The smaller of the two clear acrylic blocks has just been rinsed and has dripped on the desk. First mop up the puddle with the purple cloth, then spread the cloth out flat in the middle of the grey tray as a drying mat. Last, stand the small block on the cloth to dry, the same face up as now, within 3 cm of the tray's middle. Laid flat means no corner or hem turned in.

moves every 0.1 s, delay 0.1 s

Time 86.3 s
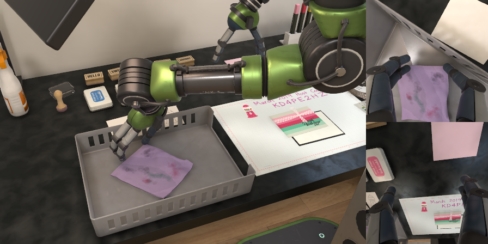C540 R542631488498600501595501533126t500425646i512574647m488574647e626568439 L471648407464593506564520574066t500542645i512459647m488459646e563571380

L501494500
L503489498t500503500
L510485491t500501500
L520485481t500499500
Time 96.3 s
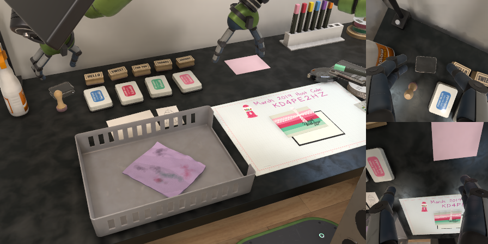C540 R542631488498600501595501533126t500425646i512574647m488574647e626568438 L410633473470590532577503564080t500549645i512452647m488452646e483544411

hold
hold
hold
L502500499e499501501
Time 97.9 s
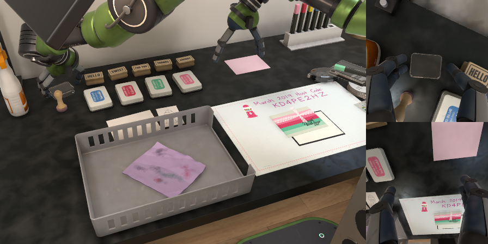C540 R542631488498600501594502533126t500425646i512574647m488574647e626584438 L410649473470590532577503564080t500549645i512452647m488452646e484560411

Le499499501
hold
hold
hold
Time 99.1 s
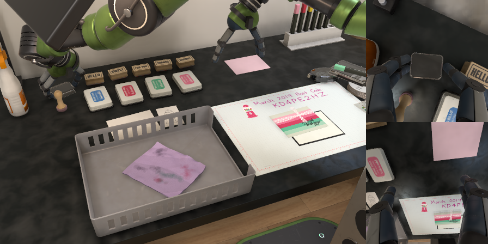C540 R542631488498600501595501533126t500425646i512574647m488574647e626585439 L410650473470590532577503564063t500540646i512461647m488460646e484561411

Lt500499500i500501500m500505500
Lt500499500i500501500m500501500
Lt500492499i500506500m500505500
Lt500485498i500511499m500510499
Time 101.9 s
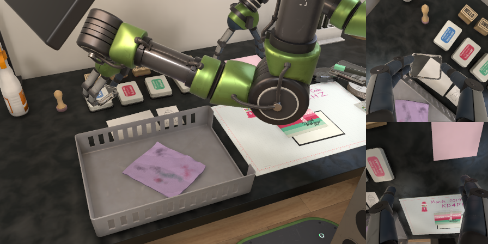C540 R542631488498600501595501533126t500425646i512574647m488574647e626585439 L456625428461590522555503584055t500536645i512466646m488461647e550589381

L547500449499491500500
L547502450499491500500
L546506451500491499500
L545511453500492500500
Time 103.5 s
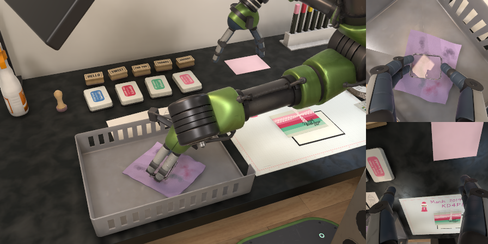C540 R542631488498600501595501533126t500425646i512574647m488574647e626585439 L490647392459590515541503591056t500536645i512466646m488461647e585579397

hold
hold
hold
L500501499t500492499i500505500m500509499
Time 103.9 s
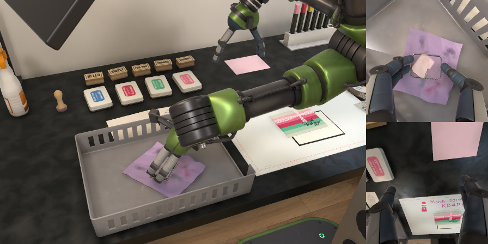C540 R542631488498600501595502533126t500425646i512574647m488574647e626585439 L490647392458590515541504591056t500536645i512466646m488461647e585579397

Lt500499500i500500501m500500501
Lt500502500i500498500m500498500
Lt500503500i500497500m500498500
Lt500504500i500496500m500497500
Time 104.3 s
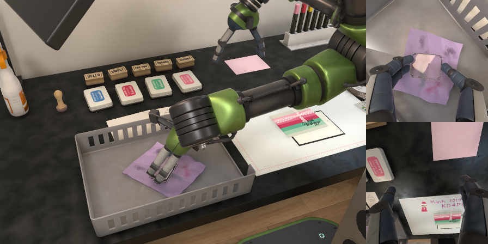C540 R542631488498600501595502533126t500425646i512574647m488574647e626585439 L490648392458590515541504591059t500538645i512465646m488458647e585579397

L500500500t500508500i500489500m500493499
Lt500510500i500485500
Li500485500m500496499
Li500494500m500499500
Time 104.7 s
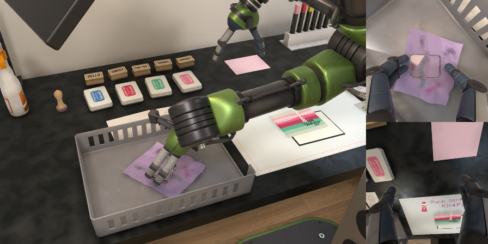C540 R542631488498600501595501533126t500425646i512574647m488574647e626585439 L490648392459590515541503591076t500546645i512454646m488453646e585579397

Li500500501
Li500503501
hold
hold
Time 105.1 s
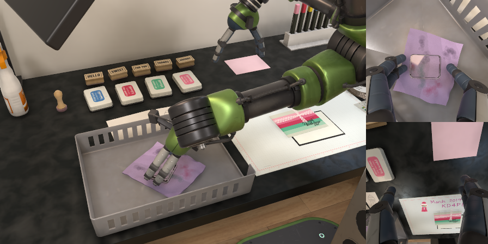C540 R542631488498600501595501533126t500425646i512574647m488574647e626585439 L490648392459590515541503591080t500549645i512451647m488452646e585579397

hold
hold
L499501499
hold
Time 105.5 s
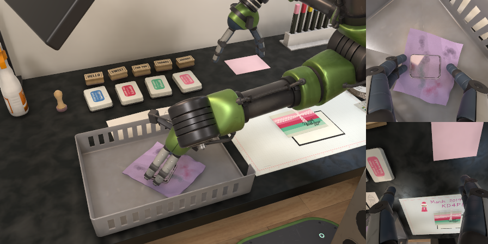C540 R542631488498600501595501533126t500425646i512574647m488574647e626585439 L490648392459590515541503591080t500549645i512452647m488452646e584580397

hold
hold
hold
L501493500
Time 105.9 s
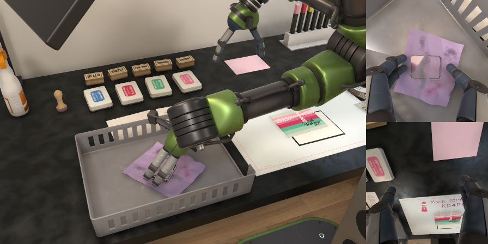C540 R542631488498600501595501533126t500425646i512574647m488574647e626585439 L489648392459590515541503591080t500549645i512452647m488452646e584580397

L501486500
L502474500
L503465500
L506455501
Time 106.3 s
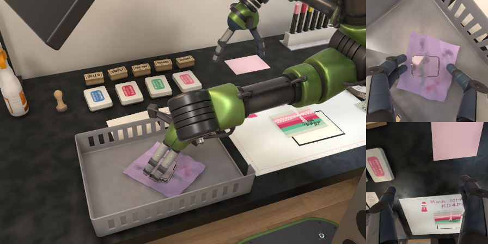C540 R542631488498600501595501533126t500425646i512574647m488574647e626585439 L490641392459590515541503591080t500549645i512452647m488452646e586579397

L509450502
L511451503
L512456503
L510466503
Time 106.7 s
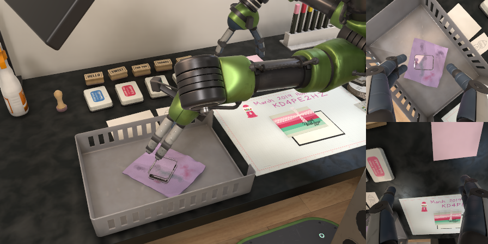C540 R542631488498600501595501533126t500425646i512574647m488574647e626585439 L493625393459590515541503591080t500549645i512452647m488452646e589577399

L507476502
L504487501
hold
L501498499
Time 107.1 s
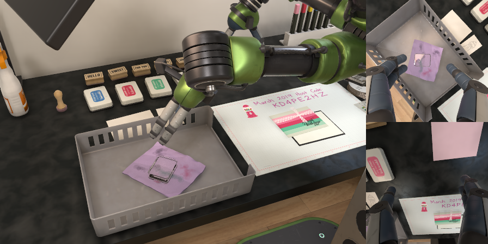C540 R542631488498600501595501533126t500425646i512574647m488574647e626585439 L495619394459590515541503591080t500549645i512452647m488452646e591576399

hold
hold
hold
hold
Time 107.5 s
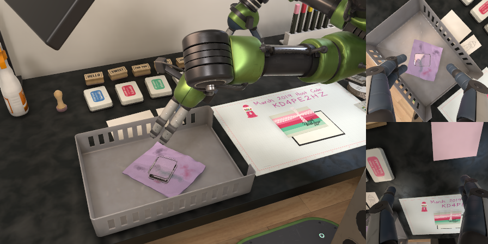C540 R542631488498600501595501533126t500425646i512574647m488574647e626585439 L494619394459590515541503591080t500549645i512452647m488452646e591576399

hold
hold
hold
hold
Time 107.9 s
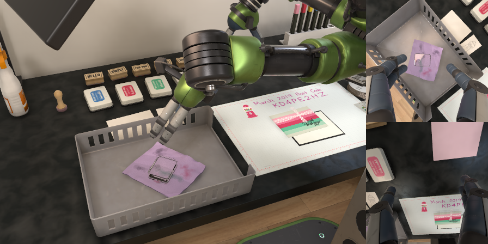C540 R542631488498600501595501533126t500425646i512574647m488574647e626585439 L494619394459590515541503591080t500549645i512452647m488452646e591576399

hold
hold
hold
hold
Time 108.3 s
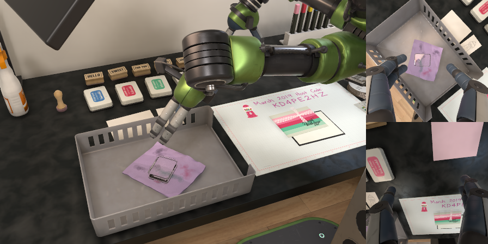C540 R542631488498600501595501533126t500425646i512574647m488574647e626585439 L494619394459590515541503591080t500549645i512452647m488452646e591576399

hold
hold
hold
hold
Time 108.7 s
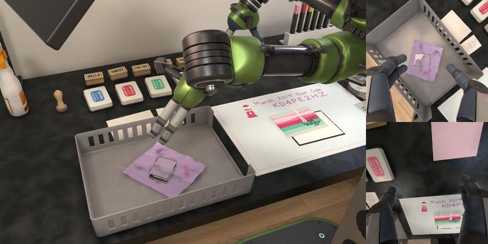C540 R542631488498600501595501533126t500425646i512574647m488574647e626585439 L494619394459590515541503591080t500549645i512452647m488452646e591576399

done
